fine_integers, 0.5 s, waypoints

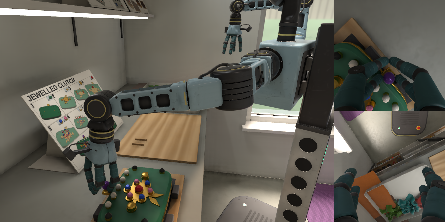R 365 -247 327, 0 0 -100, 0 100 0, 112, tips 19 -66 131, 19 66 131, -19 66 131, -19 -66 131. L 281 721 70, 2 14 -99, 98 -20 0, 0, tips 19 7 131, 19 -8 131, -19 -19 131, -19 19 131. Base. Camera -167 1001 476, 58 -73 -36, -78 -62 0
36462,-24746,32714,3,-31400,-7,11170,1858,-6585,13116,1857,6569,13122,-1857,6569,13122,-1857,-6569,13122,28092,72141,6977,-23600,-19267,-1620,0,1855,709,13103,1857,-835,13101,-1857,-1930,13129,-1857,1900,13083,0,0,0

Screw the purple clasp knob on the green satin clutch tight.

36495,-24747,32703,2,-31391,-29,11170,1858,-6583,13116,1857,6567,13123,-1857,6567,13123,-1857,-6567,13123,29194,71406,6926,-29575,-8942,-2051,0,1855,-309,12618,1857,803,12321,-1857,-128,12500,-1857,207,12509,-7,6,2
